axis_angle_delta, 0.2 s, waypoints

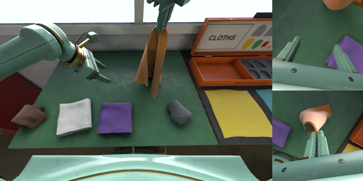R 496 -78 1134, 23 2 -97, 67 -73 14, 4. L 465 137 959, 28 -42 -87, -90 -43 -8, 74. Base. Head 0 57. Camera 169 0 1282, 54 0 -84, 0 -100 0

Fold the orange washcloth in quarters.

right position: 0.2 0.2 0.1; rotation: 0.26 -0.17 -0.95 5.8; gripper: 0.6
left position: 0.1 -1.0 -0.4; rotation: -0.78 -0.34 0.52 5.8
base: 0.0 0.0 0.0
head: 0.2 -0.1
